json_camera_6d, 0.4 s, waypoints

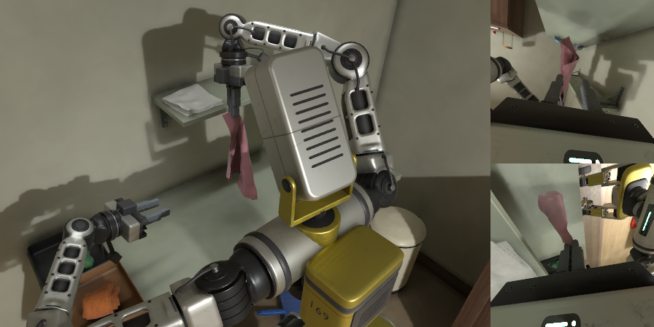R -30 -133 1034, 0 95 32, 62 26 -74, 2. L -214 111 997, 67 -21 71, -72 -42 56, 35. Base. Camera 917, 0 -80 -60
{"right": {"position": [-0.030, -0.133, 1.034], "rotation": [0.783, -0.199, 0.590, 0.622, 0.256, -0.740], "gripper": 0.002}, "left": {"position": [-0.214, 0.111, 0.997], "rotation": [-0.184, 0.883, 0.433, -0.715, -0.422, 0.557], "gripper": 0.035}, "base": [0.000, 0.000, 0.000]}

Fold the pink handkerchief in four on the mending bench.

{"right": {"position": [-0.028, -0.135, 1.037], "rotation": [0.919, -0.049, 0.390, 0.382, 0.345, -0.857], "gripper": 0.000}, "left": {"position": [-0.214, 0.111, 0.997], "rotation": [-0.184, 0.882, 0.433, -0.715, -0.422, 0.557], "gripper": 0.035}, "base": [0.000, 0.000, 0.000]}
